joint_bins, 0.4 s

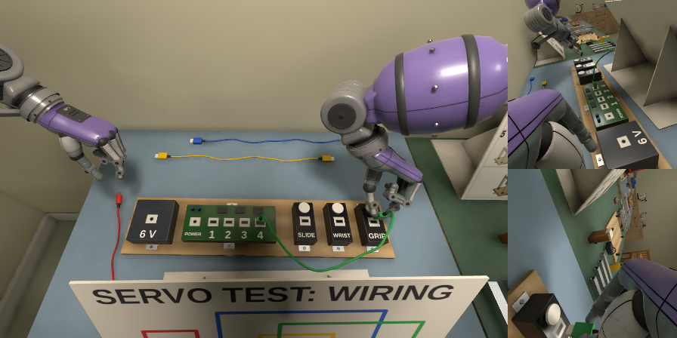R joints 114 39 -125 109 -81 107 -34, 299 -251 915, -64 1 -77, -1 -100 0, 6, tips 16 32 125, 16 61 126, 6 45 65, -10 42 58. L joints 91 70 -85 90 129 -83 -69, 361 286 948, -40 -7 -91, -4 100 -6, 14, tips 15 -26 124, 15 -67 125, 6 -43 74, -10 -40 66. Torso joints 467. Base. Head 0 59. Camera 137 0 1340, 52 0 -86, 0 -100 0

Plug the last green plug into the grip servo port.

120 120 126 109 134 134 118 0 128 128 128 128 128 128 128 128 128 128 128 128 128 128 128 128 128 128 128 35 128 128 128 128 128 128 128 128 128 128 128 128 128 128 128 128 128 128
